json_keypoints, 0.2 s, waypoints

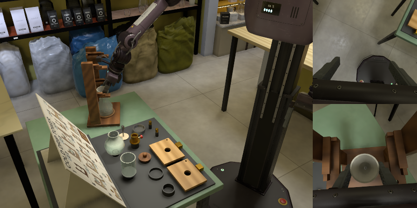R 385 -671 143, 35 -36 -87, -71 -70 0, 57. L 254 198 255, 34 -1 -94, 0 -100 1, 110. Base. Camera 1144 289 866, -64 -53 -56, -63 77 0
{"right": {"points": [343.2, -628.4, 246.6, 412.7, -644.2, 142.7, 358.3, -698.2, 142.8]}, "left": {"points": [213.4, 198.8, 368.0, 254.2, 132.9, 255.6, 254.6, 262.9, 254.8]}, "base": [0.0, 0.0, 0.000]}

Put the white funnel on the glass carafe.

{"right": {"points": [343.6, -628.5, 243.3, 411.0, -646.3, 139.3, 360.6, -696.4, 139.5]}, "left": {"points": [213.2, 199.2, 367.9, 254.1, 133.2, 255.7, 254.6, 263.2, 254.7]}, "base": [0.2, -0.1, 0.000]}
